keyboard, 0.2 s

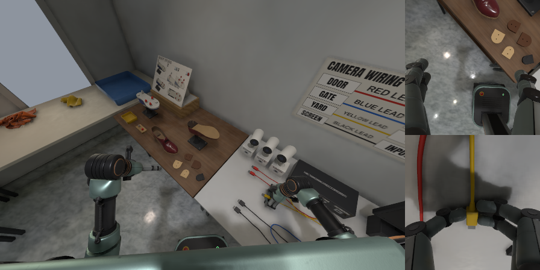R 357 784 226, -17 98 7, -41 0 -91, 12, tips 0 -16 130, 12 13 130, -12 13 131. L -270 551 277, -2 91 42, 100 0 6, 126, tips 0 75 145, 12 -74 147, -12 -74 147. Base. Camera 786, 0 76 66, 100 0 0

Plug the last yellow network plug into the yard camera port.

R> x3 thumb 0 0 -2 index 0 0 -2 middle 0 0 -2
